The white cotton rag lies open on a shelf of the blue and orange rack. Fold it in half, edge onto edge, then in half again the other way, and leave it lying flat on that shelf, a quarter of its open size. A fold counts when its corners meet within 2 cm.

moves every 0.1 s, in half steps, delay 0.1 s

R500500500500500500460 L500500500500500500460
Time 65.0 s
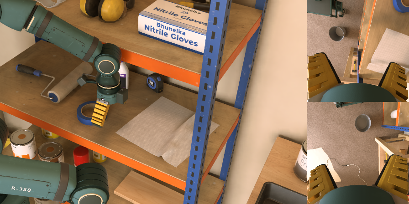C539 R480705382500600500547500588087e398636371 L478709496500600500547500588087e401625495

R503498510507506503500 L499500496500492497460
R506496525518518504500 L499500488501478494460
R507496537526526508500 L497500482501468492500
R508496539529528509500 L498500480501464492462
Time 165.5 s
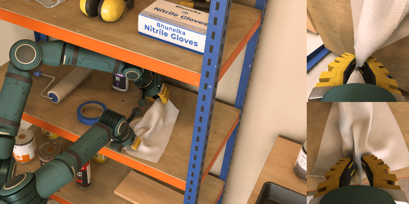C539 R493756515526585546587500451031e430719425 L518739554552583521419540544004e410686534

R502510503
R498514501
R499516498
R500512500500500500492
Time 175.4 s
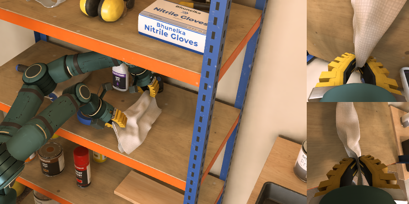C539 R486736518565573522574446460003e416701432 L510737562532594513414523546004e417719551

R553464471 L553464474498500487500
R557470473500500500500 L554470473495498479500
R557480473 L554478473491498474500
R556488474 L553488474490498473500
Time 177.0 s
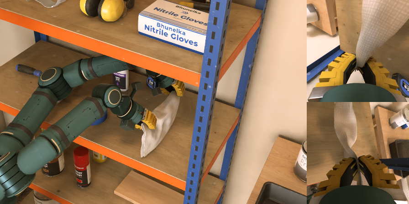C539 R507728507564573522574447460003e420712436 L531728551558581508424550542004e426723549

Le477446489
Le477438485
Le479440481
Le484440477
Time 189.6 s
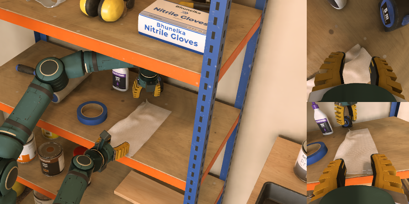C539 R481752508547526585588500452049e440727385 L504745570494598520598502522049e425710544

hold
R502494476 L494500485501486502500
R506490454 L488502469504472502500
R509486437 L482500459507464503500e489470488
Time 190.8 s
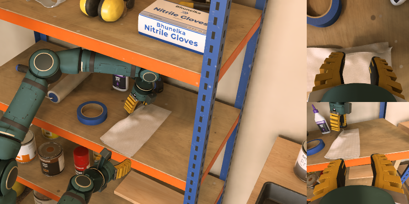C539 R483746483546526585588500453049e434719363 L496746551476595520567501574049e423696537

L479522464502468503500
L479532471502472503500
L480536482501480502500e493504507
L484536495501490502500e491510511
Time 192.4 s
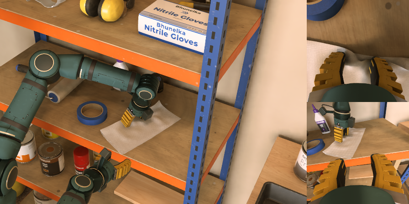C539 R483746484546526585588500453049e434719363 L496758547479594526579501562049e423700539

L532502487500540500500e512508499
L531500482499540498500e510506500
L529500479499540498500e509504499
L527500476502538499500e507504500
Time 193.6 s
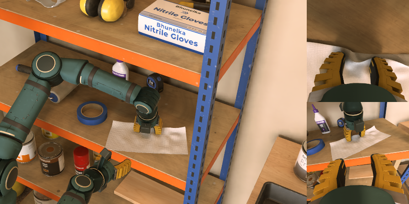C539 R484746483546526585588500453049e434719363 L507758534505594534599500485049e425701540

L502500476500538500500
L502502479500538500500
L505500479500538500500
L501500487500524500500
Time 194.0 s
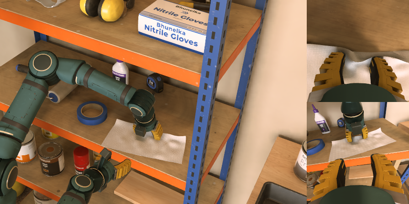C539 R483746483546526585588500453049e434719363 L508758529515594530590500456049e421702541

hold
hold
hold
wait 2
R523506528500496500500 L502494499
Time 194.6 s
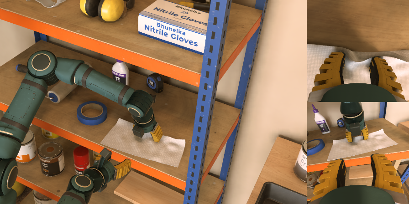C539 R484746483546526585588500453049e434719363 L508758528516594530588500452049e421702542

R546512556502490499500 L502488499
R556518573502488499500 L504488502500494500500
R552518568500488500500 L504492502500486500500
R546518563500490500500 L506498498500484500500
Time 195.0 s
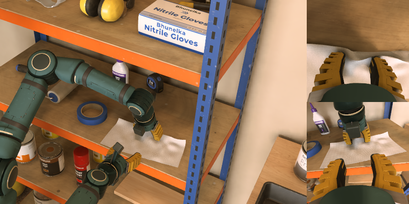C539 R494749496539526588591500459049e437720379 L508756528515594531590500457049e422700540

R538522556500494500500 L504504499500486500500e513506498
R530530548500496500500 L503510500
R520532538 L500512500500496500500
R511528522 L500510500
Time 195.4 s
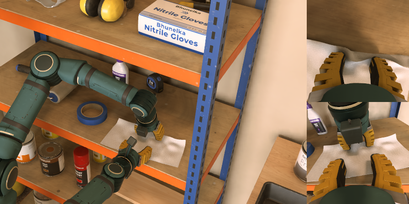C539 R500755506536526590593500463049e438723392 L509758528513594531593500463049e423702540

R504524509 L502508499
R503512500
R500506500
R500504500500500500497
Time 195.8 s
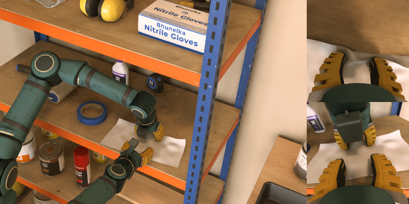C539 R501757507536526590593500463049e439726394 L509758528513594532593500463049e424702540

L500504500
hold
hold
hold
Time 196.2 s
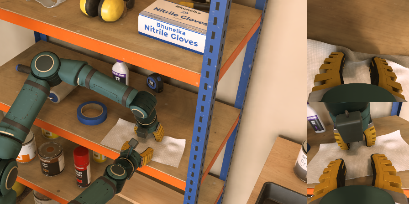C539 R500757507536525590593500463049e439726393 L509758528513594532593500463049e424702540

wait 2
R500506500
R500506500500500500490 L500506500500500500490
R501506502
R501506502498500501490 L499504498500500500490
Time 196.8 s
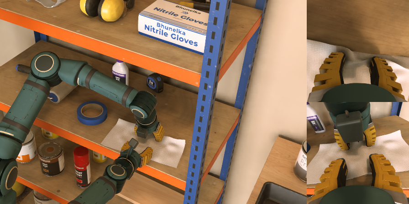C539 R500757507536525590593500463042e439727393 L509758528513594532593500463049e424702540

R501506502498500501490
R500506500500500500490 L499504498
R502506499500500500490 L500504497498500501490
R501506502498500501490 L500504497498500501490
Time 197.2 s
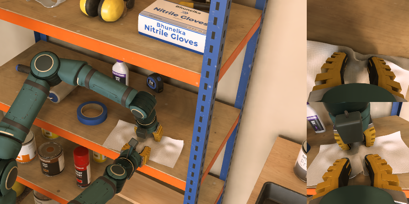C539 R500757507536525590593500463027e439727393 L509758528513594532593500463042e424702540

R501506502498500501490 L500504497500500500490
R500506500500500500490 L499504498
R500506500500500500490 L500504500500500500490
R501506502498500501493 L500504500500500500490
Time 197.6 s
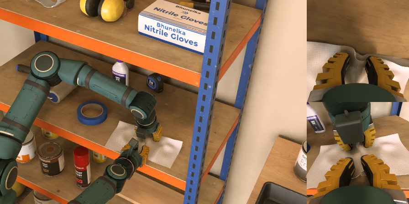C539 R501757507536525590593500463012e439727393 L509758527513594532593500463030e424701540

R501506502498500501494 L501504502500500500490
R502506499 L500502500500500500490
R500502497 L500500500500500500490
R500496497497502500500 L500496500500502500490
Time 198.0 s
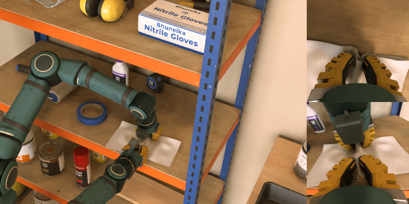C539 R501757507536525590593500463006e439726394 L509758527513594532593500463019e424701540

R500490500 L500490500500502500493
R500482500500500500490 L500482500500500500494
R500476500 L500474500
R500470500500500500500 L500470500
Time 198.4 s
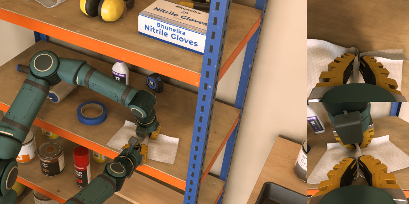C539 R501755507536526589593500462002e438723394 L509756527513594532593500462005e423700539

R498478501 L500478500
R498490501 L500492500500500500490
hold
hold
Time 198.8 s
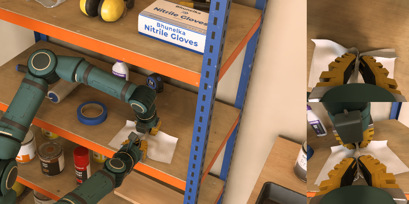C539 R500751507537526589593500462002e437720395 L509752527513594532593500462002e423698539

hold
hold
hold
hold
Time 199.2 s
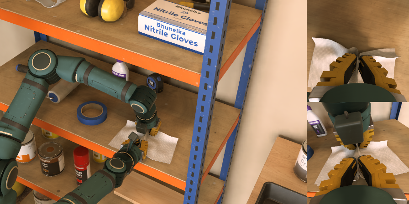C539 R500751507537526589593500462002e437720395 L509752527513594532593500462002e423698539

hold
hold
hold
hold
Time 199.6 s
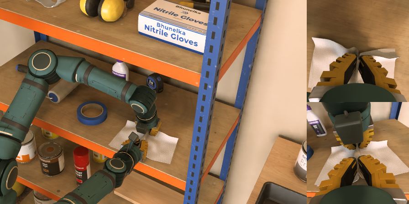C539 R500751507537526589593500462002e437720395 L509752527513594532593500462002e423698539

hold
hold
hold
hold
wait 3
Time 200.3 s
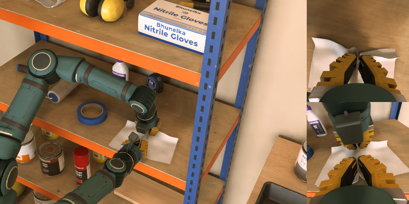C539 R500751507536526589593500462002e437720395 L509752527513594532593500462002e423698539

hold
hold
hold
hold
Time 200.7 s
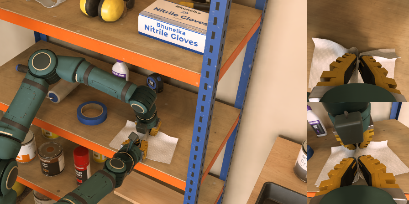C539 R500751507537526589593500462002e437720395 L509752527513594532593500462002e423698539

hold
hold
hold
hold
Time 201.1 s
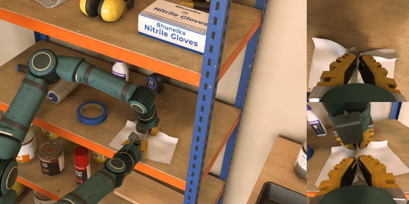C539 R500751507536526589593500462002e437720395 L509752527513594532593500462002e423698539

hold
hold
hold
hold
hold
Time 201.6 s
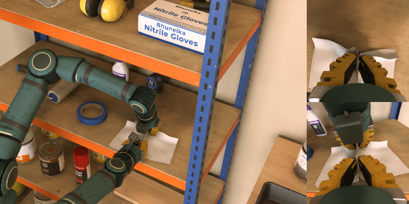C539 R500751507537526589593500462002e437720395 L509752527513594532593500462002e423698539

hold
hold
hold
hold
hold
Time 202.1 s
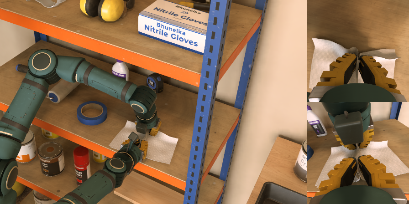C539 R500751507537526589593500462002e437720395 L509752527513594532593500462002e423698539

hold
hold
hold
hold
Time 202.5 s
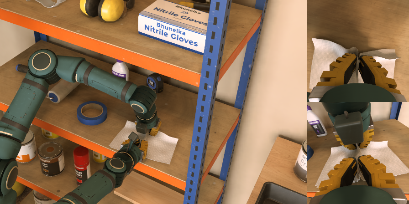C539 R500751507537526589593500462002e437720395 L509752527513594532593500462002e423698539

hold
hold
hold
hold
hold
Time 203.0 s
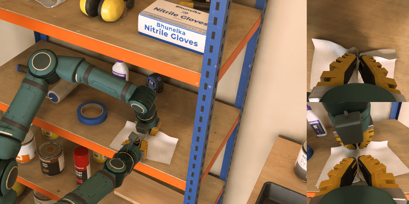C539 R500751507537526589593500462002e437720395 L509752527513594532593500462002e423698539

hold
hold
hold
hold
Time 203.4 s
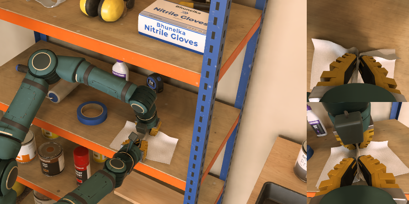C539 R500751507537526589593500462002e437720395 L509752527513594532593500462002e423698539

hold
hold
hold
hold
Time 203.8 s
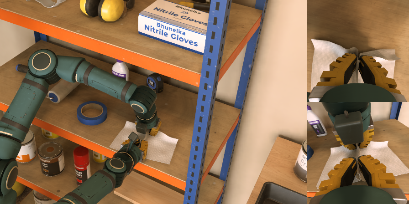C539 R500751507537526589593500462002e437720395 L509752527513594532593500462002e423698539

hold
R500500500
R497490502 L497490502
R492474506 L492474506503500500500e489492498
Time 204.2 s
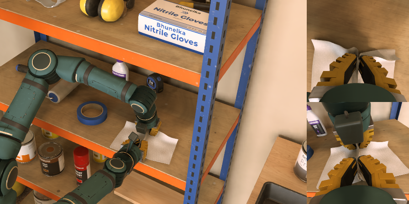C539 R500751507537526589593500462002e437719395 L509752527513594532593500462002e422698539

R483456510500502500500 L485456511504502499500e480484497
R476446515498504501500 L479446515506504498500e469476495
R470438520500506503500 L474442519508506497500e463472493
R463438524500506503500 L468442521509506499500e458474493
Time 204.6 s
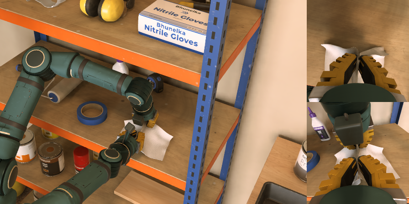C539 R496740510538527588592501460002e433710397 L505741530515592535592500460002e417694538

R458442528500506503500 L464442526508508501500
R454444531498508504500 L461444528511508502500e457488502
R452450532499508506500 L460452529511508502500e462506515
R456458532500508507500 L462462530511506505500e469514518
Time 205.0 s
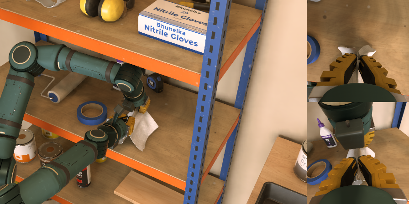C539 R487729516542528586589503455002e426698402 L497730535517590540589503455002e408692539

R464470526501506509500 L467472526507506507500e475512513
R468482521502504506500 L472482520505504506500e481512511
R478490514 L481490514504502505500e490512510
hold
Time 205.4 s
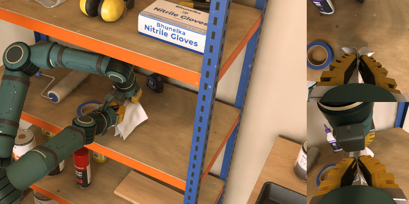C539 R480725521544529585588507453002e422693406 L491726540515589543588509452002e403695541

hold
hold
hold
R500500500
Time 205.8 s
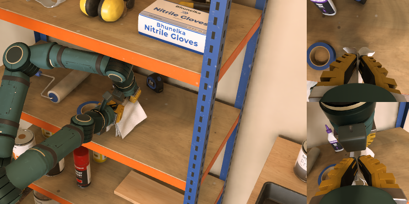C539 R480724521544529585588507453002e421693406 L491726540514589544587509452002e403695541

L500500500
hold
hold
hold
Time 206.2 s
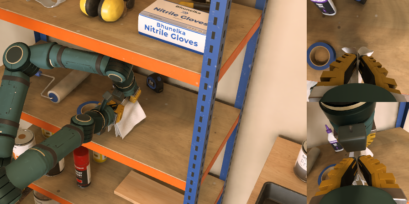C539 R480724521544529585588507453002e421693406 L491726540514589544588509452002e403695541

hold
hold
hold
hold
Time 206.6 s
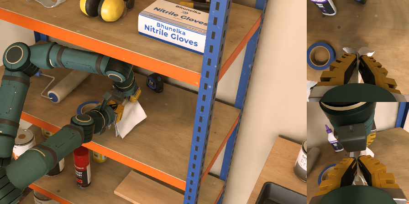C539 R480725521544529585588507453002e422693406 L491726540514589544588509452002e403695541

hold
hold
hold
hold
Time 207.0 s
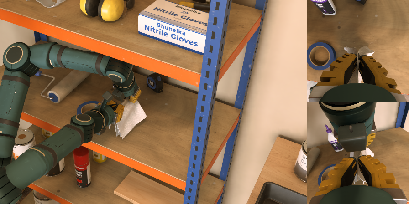C539 R480725521544529585588507453002e421693406 L491726540514589544588509452002e403695541

hold
hold
hold
hold
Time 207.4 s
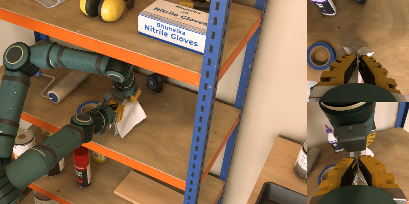C539 R480725521544529585588507453002e421693406 L491726540514589544588509452002e403695541

hold
hold
hold
hold
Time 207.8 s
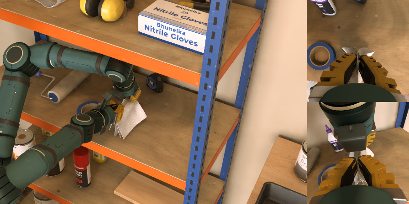C539 R480724521544529585588507453002e421693406 L491726540514589544588509452002e403695541

hold
hold
hold
hold
